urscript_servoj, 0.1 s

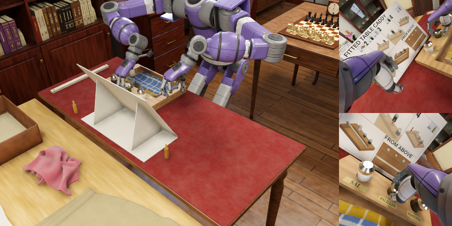R joints 116 39 -100 121 -138 78 -90, 504 -76 59, 0 0 -100, 100 0 0, 24, tips 16 26 124, 24 64 126, 6 65 125, -10 43 56. L joints 111 73 -76 124 74 -62 28, 488 222 152, 0 0 -100, -90 43 0, 50, tips 15 -14 124, 24 -79 126, 6 -79 125, -10 -40 66. Torso joints 369. Base. Camera 1341 1095 935, -55 -59 -59, -70 71 -5
servoj([2.0260, 0.6860, -1.7502, 2.1137, -2.4057, 1.3688, -1.5643]) # right
rq_move(192) # right
set_thumb([0.016, 0.026, 0.124]) # right
set_index([0.024, 0.064, 0.126]) # right
set_middle([0.006, 0.065, 0.125]) # right
set_ring([-0.010, 0.043, 0.056]) # right
servoj([1.9384, 1.2725, -1.3228, 2.1590, 1.2855, -1.0899, 0.4916]) # left
rq_move(122) # left
set_thumb([0.015, -0.014, 0.124]) # left
set_index([0.024, -0.079, 0.126]) # left
set_middle([0.006, -0.079, 0.125]) # left
set_ring([-0.010, -0.040, 0.066]) # left
set_torso([0.369])
set_base([0.000, 0.000, 0.0000])

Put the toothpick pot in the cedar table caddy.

servoj([2.0245, 0.6860, -1.7510, 2.1129, -2.4083, 1.3668, -1.5642]) # right
rq_move(231) # right
set_thumb([0.017, 0.037, 0.122]) # right
set_index([0.023, 0.057, 0.124]) # right
set_middle([0.006, 0.061, 0.124]) # right
rq_move(121) # left
set_middle([0.007, -0.079, 0.125]) # left
set_ring([-0.010, -0.041, 0.066]) # left
